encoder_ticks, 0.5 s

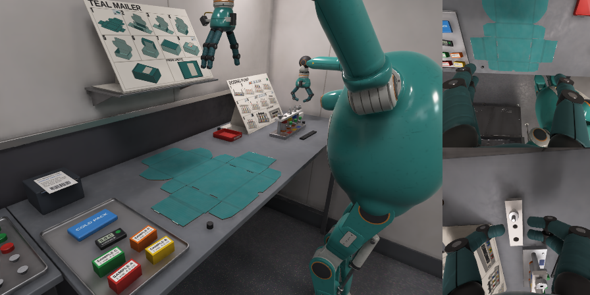R joints 66 76 -55 64 -91 90 1, 496 -532 107, -1 -1 -100, -100 -1 1, 33, tips 0 -26 129, 12 24 130, -12 25 131. L joints -14 145 28 79 -39 95 -78, 395 378 398, 1 1 -100, 0 -100 -1, 126, tips 0 75 145, 12 -74 147, -12 -74 147. Torso joints 487. Base. Camera -129 1036 461, 58 -72 -38, -78 -63 0
2799,2916,1424,2774,1014,3078,2064,33,0,-26,129,12,24,130,-12,25,131,1891,3701,2362,2950,1606,3125,1158,126,0,75,145,12,-74,147,-12,-74,147,487,0,0,2048

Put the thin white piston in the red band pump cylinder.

2767,2881,1415,2739,1002,3028,2050,28,0,-21,129,12,20,130,-12,21,131,1891,3701,2362,2950,1606,3125,1157,126,0,75,145,12,-74,147,-12,-74,147,487,0,0,2048
